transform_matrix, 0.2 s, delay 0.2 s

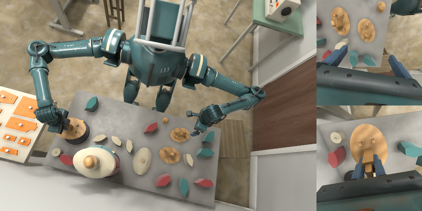R 454 -353 922, -1 -1 -100, -99 -12 1, 24. L 281 309 993, 0 0 -100, -98 19 0, 110. Base. Camera 567 34 1835, -37 5 -93, -23 96 15
right matrix: 0.116 -0.993 -0.005 0.454 -0.993 -0.116 -0.006 -0.353 0.005 0.006 -1.000 0.922; gripper: 0.024
left matrix: -0.191 -0.982 0.002 0.281 -0.982 0.191 0.003 0.309 -0.004 -0.002 -1.000 0.993; gripper: 0.110
base: 0.000 0.000 0.000

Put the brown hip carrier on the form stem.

right matrix: 0.116 -0.993 -0.006 0.453 -0.993 -0.115 -0.006 -0.352 0.006 0.007 -1.000 0.912; gripper: 0.014
